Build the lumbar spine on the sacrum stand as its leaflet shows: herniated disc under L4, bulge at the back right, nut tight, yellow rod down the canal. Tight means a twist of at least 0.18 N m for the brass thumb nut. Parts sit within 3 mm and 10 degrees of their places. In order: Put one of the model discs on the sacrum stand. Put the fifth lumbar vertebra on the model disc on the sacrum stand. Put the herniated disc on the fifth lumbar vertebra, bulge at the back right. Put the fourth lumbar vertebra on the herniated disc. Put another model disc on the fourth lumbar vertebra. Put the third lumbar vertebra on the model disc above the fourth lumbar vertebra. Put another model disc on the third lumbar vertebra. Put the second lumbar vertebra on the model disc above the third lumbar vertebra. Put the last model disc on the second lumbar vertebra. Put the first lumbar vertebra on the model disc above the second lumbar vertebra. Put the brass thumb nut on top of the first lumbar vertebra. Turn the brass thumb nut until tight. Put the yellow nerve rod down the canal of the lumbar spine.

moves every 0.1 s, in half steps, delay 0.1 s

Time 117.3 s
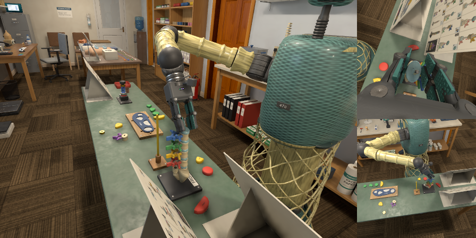C525 R507577400525583450411500454032e486519548

R501500498
hold
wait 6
R501500498500500500515
R503502499500500500513
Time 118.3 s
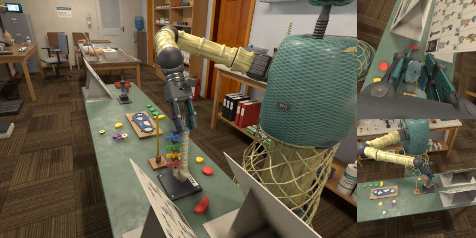C525 R507577400526583450411500454032e486519548

R503504499
hold
hold
hold
R499494502
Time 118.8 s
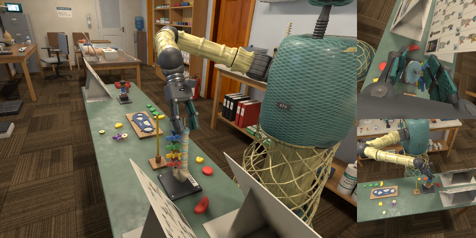C525 R507577400526583450411500454045e486519548

R493480510
R484462526500498500500
R469446552500494500500
R453444573500490500513
